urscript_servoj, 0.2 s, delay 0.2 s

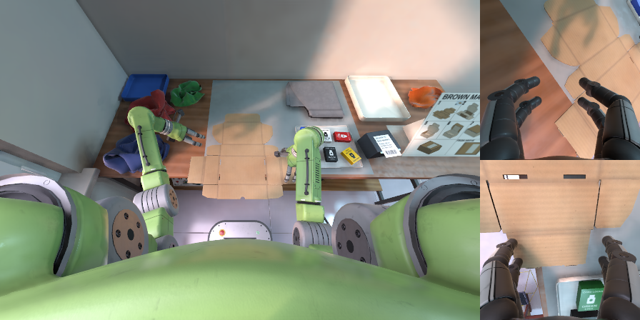R joints 6 -38 69 73 43 -123 37, 416 -228 25, 7 0 -100, 100 0 7, 126, tips 18 -74 146, 18 74 147, -18 74 146, -18 -74 147. L joints 20 -14 65 51 76 -120 83, 534 211 77, 24 -52 -82, -59 -75 30, 60, tips 18 37 147, 18 -39 147, -18 -39 146, -18 39 147. Torso joints 714. Base. Head 0 64. Camera 94 0 740, 44 0 -90, 0 -100 0
servoj([0.0993, -0.6673, 1.1994, 1.2684, 0.7517, -2.1423, 0.6452]) # right
rq_move(0) # right
set_thumb([0.018, -0.074, 0.146]) # right
set_index([0.018, 0.074, 0.147]) # right
set_middle([-0.018, 0.074, 0.146]) # right
set_ring([-0.018, -0.074, 0.147]) # right
servoj([0.3497, -0.2417, 1.1278, 0.8859, 1.3209, -2.0874, 1.4444]) # left
rq_move(133) # left
set_thumb([0.018, 0.037, 0.147]) # left
set_index([0.018, -0.039, 0.147]) # left
set_middle([-0.018, -0.039, 0.146]) # left
set_ring([-0.018, 0.039, 0.147]) # left
set_torso([0.714])
set_base([0.000, 0.000, 0.0000])
set_head([0.0011, 1.1164])

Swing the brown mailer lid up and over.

set_index([0.018, 0.074, 0.146]) # right
servoj([0.3864, -0.1634, 1.0932, 0.7513, 1.4073, -2.0323, 1.5856]) # left
rq_move(164) # left
set_thumb([0.018, 0.028, 0.147]) # left
set_index([0.018, -0.031, 0.147]) # left
set_middle([-0.018, -0.031, 0.146]) # left
set_ring([-0.018, 0.031, 0.147]) # left
set_base([0.000, 0.000, -0.0001])
